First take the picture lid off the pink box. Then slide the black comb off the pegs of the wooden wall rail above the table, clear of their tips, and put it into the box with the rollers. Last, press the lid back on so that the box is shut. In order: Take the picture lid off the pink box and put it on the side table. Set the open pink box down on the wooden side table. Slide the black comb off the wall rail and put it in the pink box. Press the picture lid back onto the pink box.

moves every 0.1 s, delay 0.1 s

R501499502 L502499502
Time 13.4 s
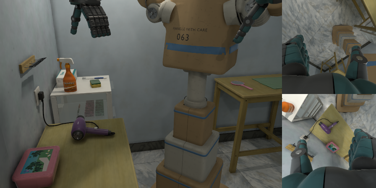C521 R433524523501600500582499442156t500404681i543593684m514593684r486593684l457593684e472432593 L602523439501600500418501557156t500597680i543407683m514407683r486407683l457407683e681457462

R501499501499500500500
R503502498497499498500
R506507492494498496500
R509513485490498493500
R513516478485498491500 L503499501
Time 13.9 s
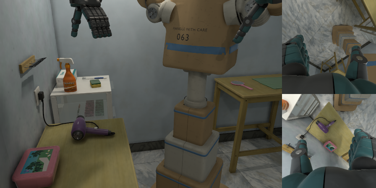C521 R436527519507599491582490444156t500404681i543593684m514593684r486593684l457593684e469434594 L602523439501600500418500557156t500597680i543407683m514407683r486407683l457407683e681456463

R515517473481498489500
R516516468477499488500
R515513464474501487500
R512509463472504487500
R506505463470508488500
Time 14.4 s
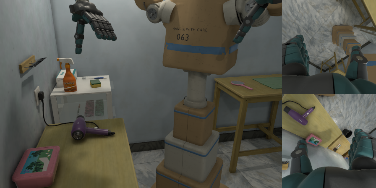C521 R443535499526584452576451456156t500404681i543593684m514593684r486593684l457593684e458447601 L602523439501600500418500557156t500597680i543407683m514407683r486407683l457407683e681457462

R498502467470513490500
R489502473472517490500e478549527
R480504480475521491500e483548524
R472508490480524492500e487549525
R469515500484526492500e491551526
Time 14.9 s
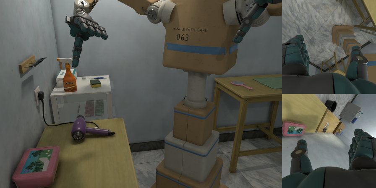C521 R434538485513548413552422464156t500404681i543593684m514593684r486593684l457593684e448471615 L602523439501600500418501557156t500597680i543407683m514407683r486407683l457407683e681457462

R468523509490527493500
R470531517495527493500
R475536523499525492500
R481540528503522492500e506540518
R489540529506518492500
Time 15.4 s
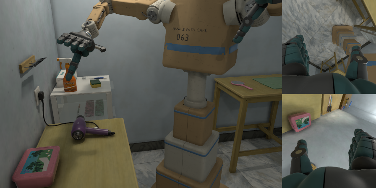C521 R418557494477542412521414453156t500404681i543593684m514593684r486593684l457593684e449497627 L602523439501600500418501557156t500597680i543407683m514407683r486407683l457407683e681457462

R496538528508515492500
R501533525508512493500
R504526521507509494500
R505518516505506495500
R504510510503503497500
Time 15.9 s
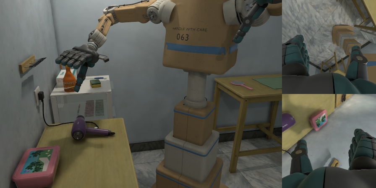C521 R418575506466556424499419441156t500404681i543593684m514593684r486593684l457593684e453509632 L602523439501600500418501557156t500597680i543407683m514407683r486407683l457407683e681457462

R502503505
R502498503501500500500
R501497502
hold
hold
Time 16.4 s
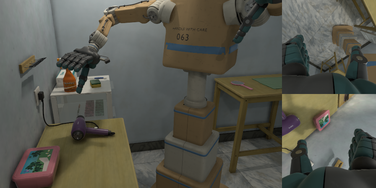C521 R418576507466557425498420440156t500404681i543593684m514593684r486593684l457593684e453510633 L602523439501600500418501557156t500597680i543407683m514407683r486407683l457407683e681457462

R500501499500504498500
R498506495499508496500
R496512489499511494500
R496516484501513492500
R496520477503513490500
